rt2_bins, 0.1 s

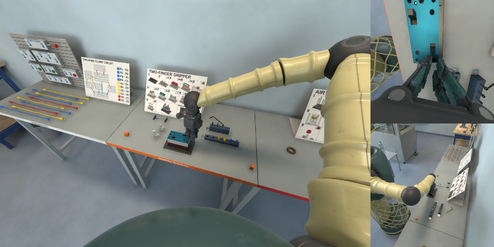R 634 -99 99, 0 -1 -100, 74 -67 1, 14. Base. Head -6 45. Camera 131 -9 706, 70 -7 -71, -11 -99 0

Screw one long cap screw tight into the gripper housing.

0 130 127 128 128 128 153 223 128 128 128 128 128
